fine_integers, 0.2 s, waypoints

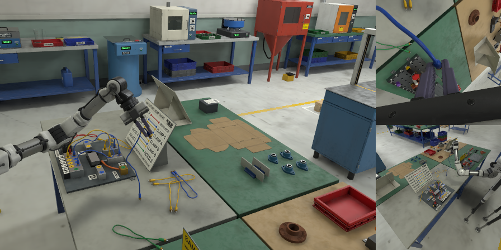R 855 24 410, 45 -42 -79, 85 -6 52, 13. Base. Camera 550 -1113 1003, 35 83 -43, 93 -36 5
85484,2407,40990,19080,15883,1137,1250,0,0,0

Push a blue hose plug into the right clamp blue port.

84593,2326,39390,22743,13257,4765,37,69,33,0
